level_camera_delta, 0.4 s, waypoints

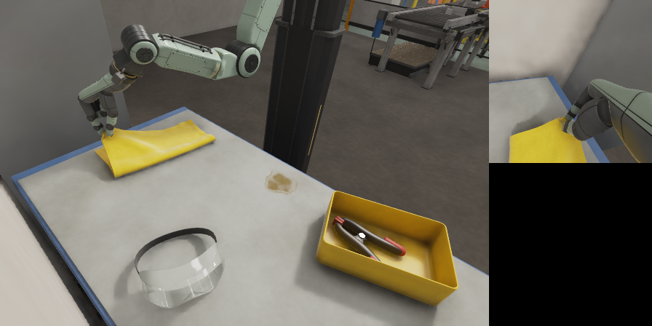R -372 430 644, -2 99 -14, -99 -1 13, 0, tips 20 44 149, 22 64 151, 8 54 75, -13 51 67. Camera 525, 3 64 77, 100 -5 0

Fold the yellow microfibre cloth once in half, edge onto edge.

R500504500500500502500t501518494i503482493m500500500r500501501
